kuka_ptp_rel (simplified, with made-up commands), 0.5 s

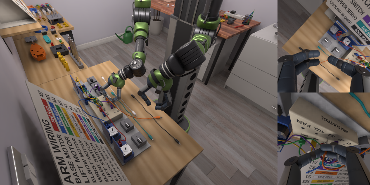R joints -50 2 69 -74 -66 -29, 506 51 881, 69 24 -68, -52 82 -24, 0, tips 0 -7 130, 12 2 128, -12 13 132. L joints 27 -16 124 41 -84 99, 428 311 1028, 28 10 -96, 60 -80 9, 17, tips 0 18 130, 12 -17 130, -12 -16 130. Torso joints 795. Base. Camera 722 606 1502, -43 -57 -70, -81 59 2

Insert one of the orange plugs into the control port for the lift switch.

R: PTP_REL {A1 -0.01, A2 0.40, A3 -1.43, A4 -0.45, A5 0.26, A6 1.09}
L: GRIP(17.7)
